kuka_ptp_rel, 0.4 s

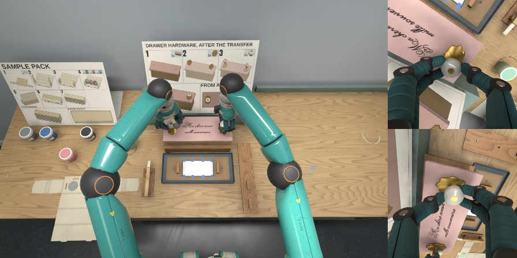R joints 137 26 -75 31 99 -109 -160, 634 -37 168, -6 -1 -100, -96 -29 6, 21, tips 0 -19 144, 12 20 146, -12 18 145. L joints 152 52 -117 61 -49 87 150, 631 170 168, 2 -4 -100, -48 88 -4, 22, tips 0 20 145, 12 -19 146, -12 -20 146. Torso joints 333. Base. Camera 248 78 956, 42 0 -91, 0 -100 0

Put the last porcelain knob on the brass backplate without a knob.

R: PTP_REL {A1 -0.68, A2 1.08, A3 0.32, A4 2.68, A5 0.13, A6 0.43, A7 1.50}
R: GRIP(6.0)
L: PTP_REL {A1 -0.23, A2 0.11, A3 -0.04, A4 0.44, A5 -0.15, A6 -0.46, A7 0.16}
L: GRIP(7.3)
L: SET_thumb({thumb_x 0.0, thumb_y -6.7, thumb_z -3.9})
L: SET_index({index_x 0.0, index_y 5.0, index_z -2.9})
L: SET_middle({middle_x 0.0, middle_y 6.0, middle_z -2.1})
